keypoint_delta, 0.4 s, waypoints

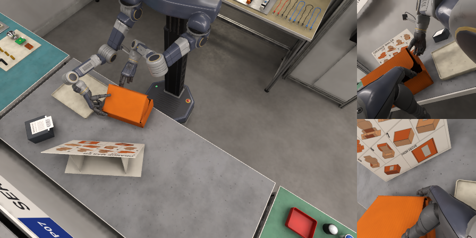R -362 1073 593, 90 42 10, -24 68 -69, 96, tips 17 -15 122, 24 106 124, 7 109 125, -10 40 66, -21 39 60. L -282 1101 781, -19 95 -23, 31 29 91, 96, tips 15 12 123, 23 -104 125, 6 -106 126, -10 -40 67, -21 -39 59. Base. Camera 1183, 5 90 43, 100 -5 0

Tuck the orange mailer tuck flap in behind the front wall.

R501500501499504496502497505t497505501i500500500m499490501r500500500l500500500 L497493489504497513502508511t500499500i500498500m500496498r500500499l500500500 B500500500
